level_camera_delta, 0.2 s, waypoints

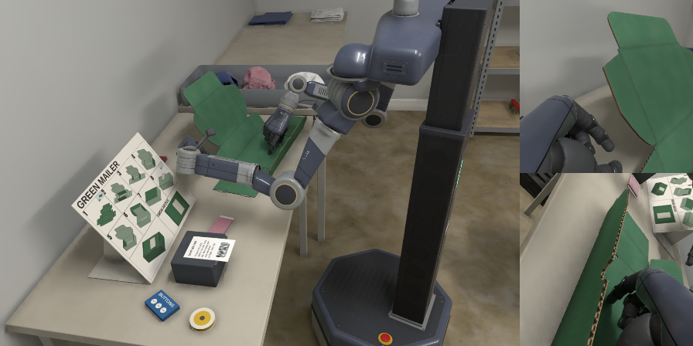R -3 796 1356, -24 96 12, -49 -1 -87, 49, tips 12 3 124, 15 91 125, 6 43 74, -10 41 66, -22 39 60. L -247 719 1224, 34 69 64, 64 33 -69, 3, tips 15 -33 125, 16 -60 125, 6 -43 74, -10 -40 66, -21 -39 60. Base. Camera 812, -4 56 83, 100 8 0

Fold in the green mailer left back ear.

R498520502501501497485t507514501i501493501m500500500r500500499l500500500 L493501488486492505526t500519500i499481500m500500500r500500500l500500500 B500500500
